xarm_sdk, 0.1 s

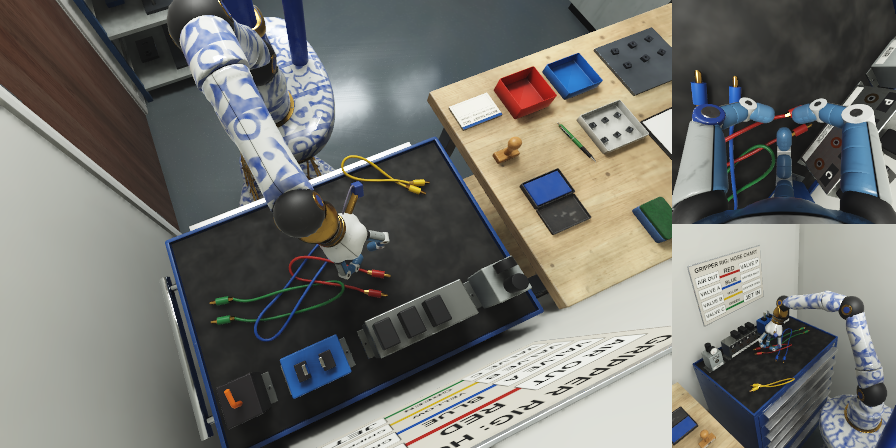R 589 48 64, 13 41 -90, 96 17 22, 22, tips 0 -20 132, 16 9 132, -16 9 132. Base. Camera 767 -82 786, -33 13 -94, 40 92 -1
arm.set_servo_cartesian([589.1, 48.1, 63.6, 166.6, -21.6, 105.0])
arm.set_gripper_position(132)
arm.move_thumb(0.0, -20.1, 132.1)
arm.move_index(16.1, 9.3, 131.8)
arm.move_middle(-15.9, 9.4, 131.7)
base.move(0.0, 0.0, 0.0)

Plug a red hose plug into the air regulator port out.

arm.set_servo_cartesian([610.1, 43.4, 43.3, 164.0, -24.3, 95.1])
arm.set_gripper_position(144)
arm.move_thumb(0.0, -20.0, 132.2)
arm.move_index(17.8, 10.4, 132.5)
arm.move_middle(-17.5, 10.4, 132.4)
base.move(0.1, 0.0, 0.0)
